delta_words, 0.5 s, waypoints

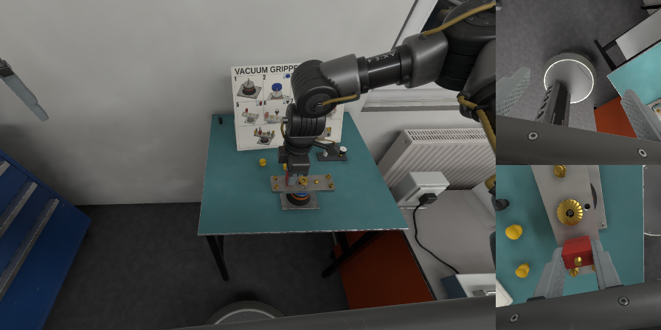R 124 511 372, 1 100 0, 3 0 -100, 31. L -368 208 234, 0 100 0, 74 0 67, 110. Base. Camera 628, 0 78 63, 100 0 0

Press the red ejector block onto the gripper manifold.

R down 5 tipaway 0 close 31 L right 0 B500500500
